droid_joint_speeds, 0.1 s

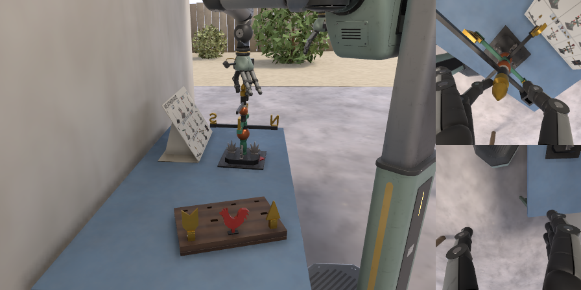R joints 134 62 -130 115 -82 18 97, 459 -372 453, 0 0 -100, 76 65 0, 126, tips 0 -75 145, 23 74 147, 0 74 147, -23 74 147. L joints 91 18 -100 87 -81 1 -33, 545 69 316, 0 2 -100, 98 -21 0, 53, tips 0 35 145, 23 -99 132, 0 -35 147, -23 -98 133. Torso joints 898. Base. Camera -438 1051 609, 71 -60 -36, -65 -76 -2

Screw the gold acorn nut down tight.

[-0.23, 0.04, -0.08, 0.06, 0.23, -0.23, 0.07, 0.00, 0.000, 0.000, 0.000, 0.000, 0.000, 0.000, 0.000, 0.000, 0.000, 0.000, 0.000, 0.000, -0.23, 0.13, -0.04, 0.14, 0.23, -0.24, 0.02, 0.70, 0.000, -0.057, -0.010, 0.000, 0.017, 0.016, 0.000, 0.092, -0.020, 0.000, 0.012, 0.021, 0.122, 0.000, 0.000, 0.00]
